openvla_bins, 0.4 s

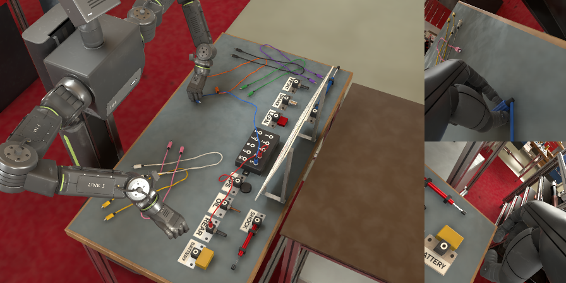R -106 251 1320, 3 62 78, 88 35 -31, 5, tips 15 26 91, 15 52 92, 5 37 62, -8 34 56, -18 32 50. L -66 -172 1895, 13 67 73, 58 -65 50, 2, tips 12 -28 105, 13 -50 105, 5 -37 59, -8 -33 53, -17 -33 47. Base. Camera 1381, -3 -63 -78

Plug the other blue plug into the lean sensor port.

128 128 128 128 128 128 16 128 128 128 128 128 128 128 128 128 128 128 128 128 128 128 127 127 129 102 158 105 0 129 128 128 128 128 128 128 128 127 128 127 126 127 127 127 128 128 128
